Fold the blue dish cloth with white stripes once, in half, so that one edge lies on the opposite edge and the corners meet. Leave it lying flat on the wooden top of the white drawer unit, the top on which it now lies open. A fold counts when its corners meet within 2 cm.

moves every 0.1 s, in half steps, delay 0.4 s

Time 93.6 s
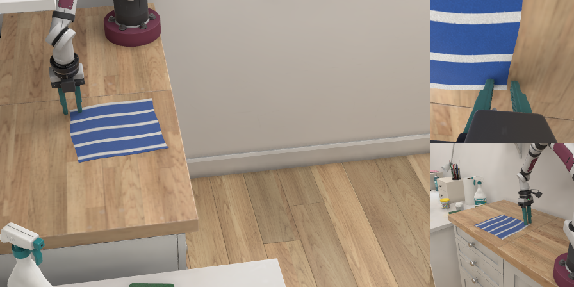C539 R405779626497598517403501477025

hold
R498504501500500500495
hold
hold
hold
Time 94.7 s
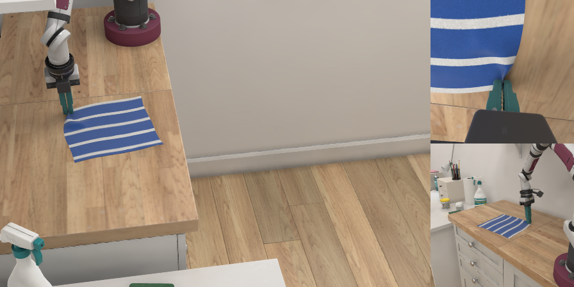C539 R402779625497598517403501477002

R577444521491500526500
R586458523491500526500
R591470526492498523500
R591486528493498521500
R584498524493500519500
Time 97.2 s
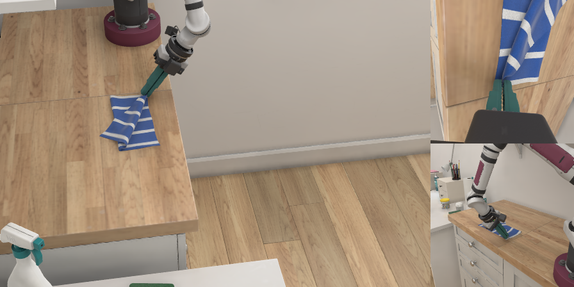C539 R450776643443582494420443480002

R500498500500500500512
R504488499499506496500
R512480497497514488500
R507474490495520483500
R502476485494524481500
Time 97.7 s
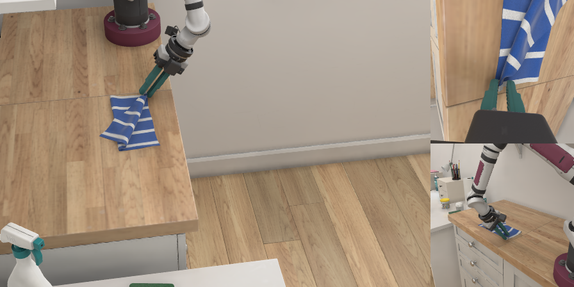C539 R450776643443582494421443480018

R498478478494526479500
R492478471494528479500
R485480463494528479500
R479482456493528477500
R473486450493528477500
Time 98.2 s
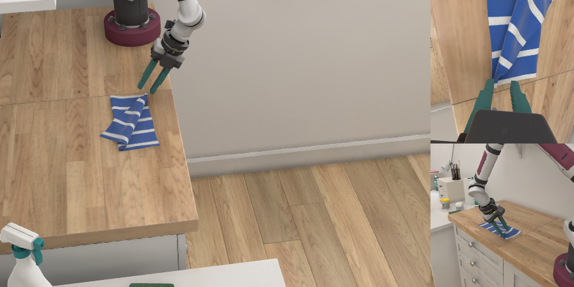C539 R451771641452588499412452495024

R467488443492528479500
R461490436492526479500
R454492428492526479500
R449494423492526479500
R446494420493526481500
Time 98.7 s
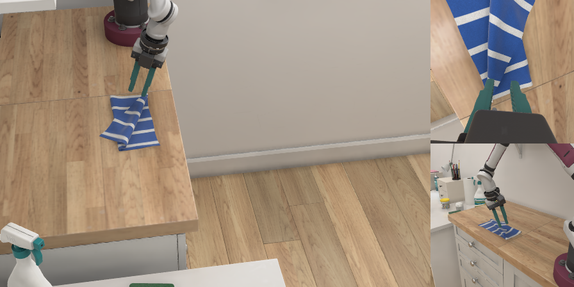C539 R446766630471596504406471520024

R445496418493524481500
R446500420493522483500
R451502431494518487500
R462502447495514491500
R477502469496508495500
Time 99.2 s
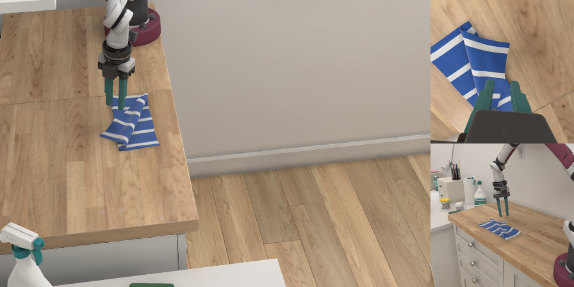C539 R434764611490599503410490543024

hold
R499500496
hold
hold
R510514512500496500500
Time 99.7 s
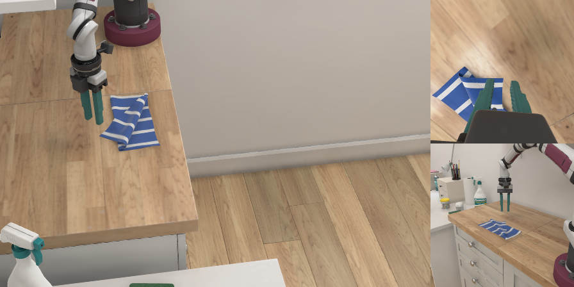C539 R424765598500600500416500554024

R516528520500494500500
R519544524500494500500
R516550520500494500500
R510550512
R506542507500496500500
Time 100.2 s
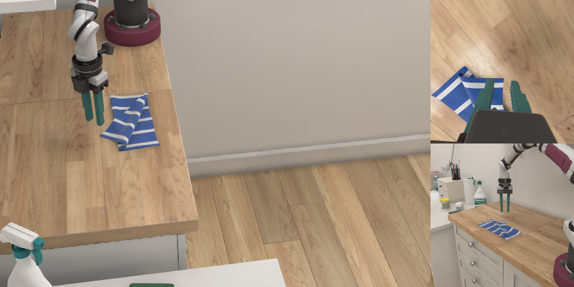C539 R425766599500600500415500553024

R503530503
R500518500
R500510500
hold
hold
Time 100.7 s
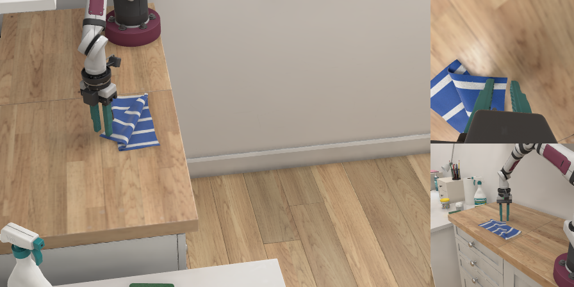C539 R428778603500600500413500549024

R502504499500500500492
R505504496500500500485
R509504495
R507504496
R506504498
hold
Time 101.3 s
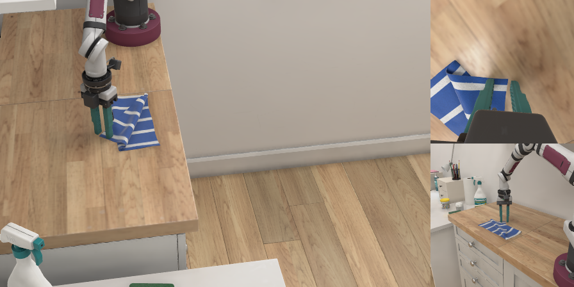C539 R428779602500600500413500549020

hold
R500504500502502499495
hold
R500504500500500500500
hold
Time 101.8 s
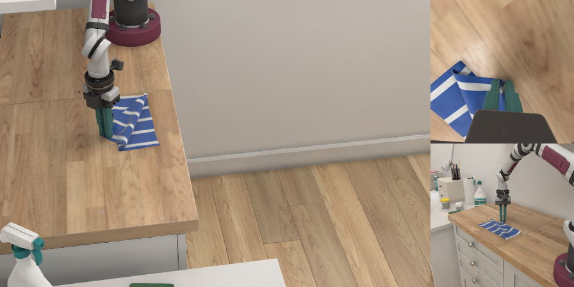C539 R430779601500600499413500549008

R501500502501498502500
R505482503502494506500
R511462503503488510500
R521450500504480515500
R529450500508474521500
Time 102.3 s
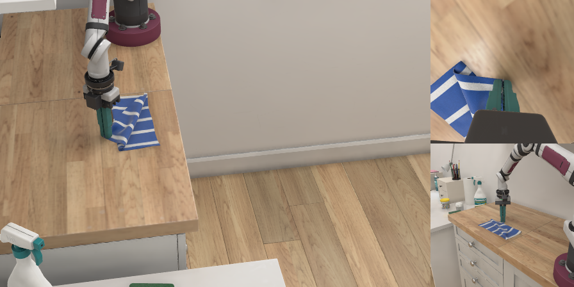C539 R430779601500600500413501549002

R537454498507470525500
R544462495505470524500
R550472494503470524500
R554480493503468524500
R555490490501468525500
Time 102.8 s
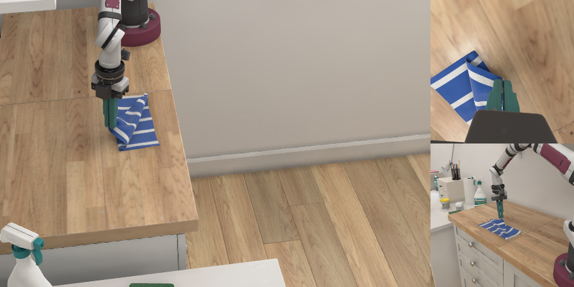C539 R434770602490599502408490537002

R554498491498472523500
R536502494498482515500
R513500496499492504500
hold
hold
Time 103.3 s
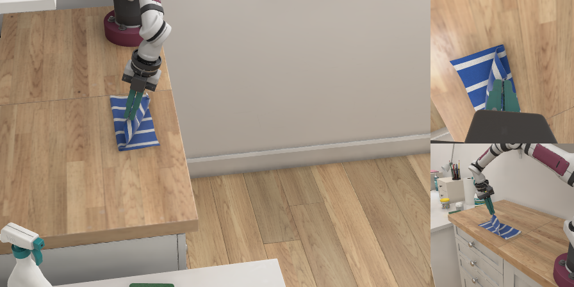C539 R447763600468595499406468511002

R515508496498488509500
R533516491497478518500
R542524488496472522500
R538530487495472520500
R532536489495472518500
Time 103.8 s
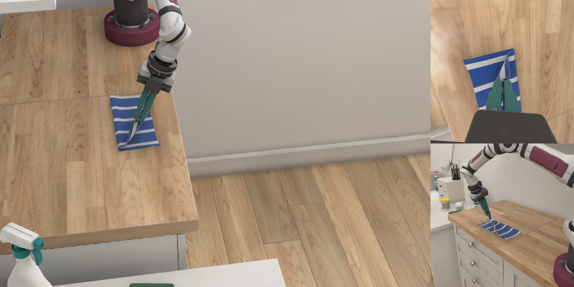C539 R451763599462593496407463503002

R528538488493474519500
R520538490495482512500
R512534492
R507520496
hold
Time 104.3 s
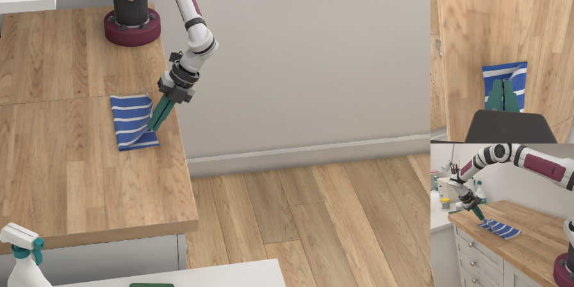C539 R460770596450585483416447485002

R500502500
hold
hold
hold
R500500500500500500510
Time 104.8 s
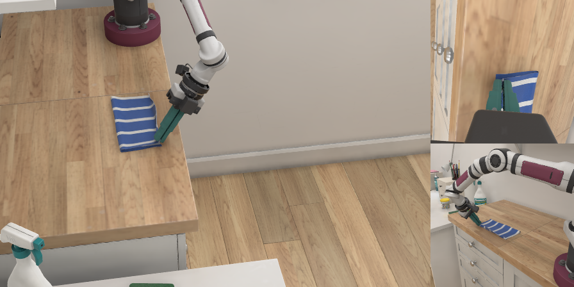C539 R463776595447582478421443480002

hold
hold
hold
R501496502500500500512
R506482507503500495500
R513468517505502488540
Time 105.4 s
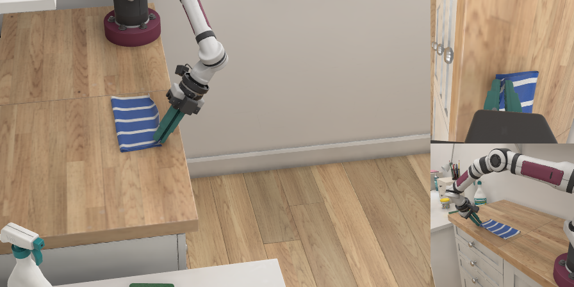C539 R463776595447582478420443480012

R511448530509502481540
R504438549512502476540
R494434566513502473527
R483434578514504475500
R476438584512504478500
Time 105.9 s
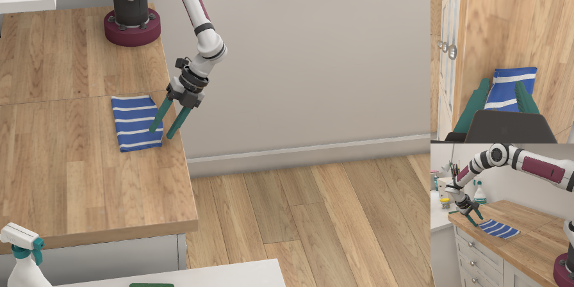C539 R464772597451585479418447479046

R469442588513502480500
R465446589511502480500
R464452585511502482500
R468460576511502487500
R474470560508502491500
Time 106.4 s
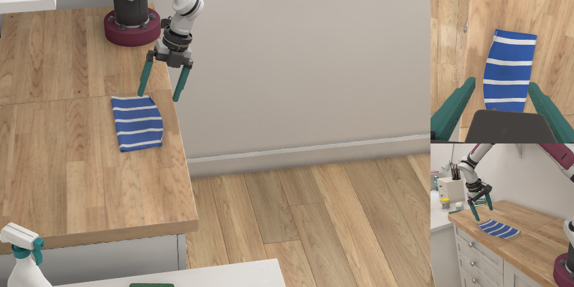C539 R461756615471595488408469476080

R483484534505502496500
R493494512
hold
hold
hold
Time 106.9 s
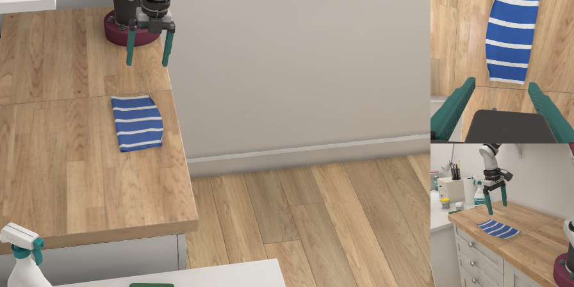C539 R454745633483598494405482476080

hold
hold
hold
hold
hold
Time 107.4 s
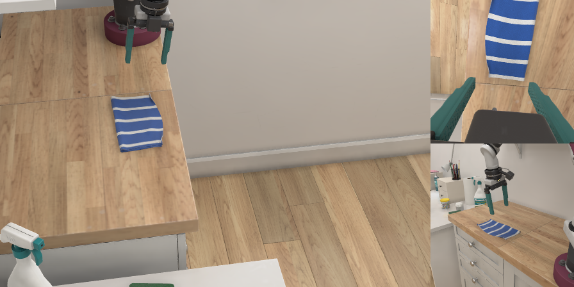C539 R454745634483598496405482476080

hold
hold
hold
hold
hold
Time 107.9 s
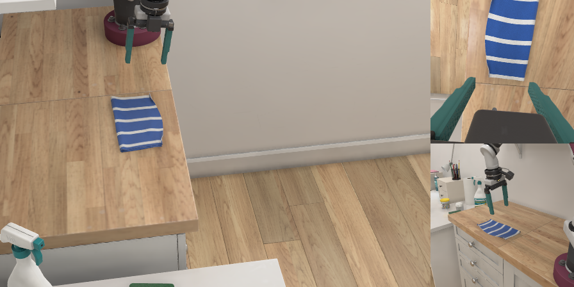C539 R454745634483598496405482476080

done
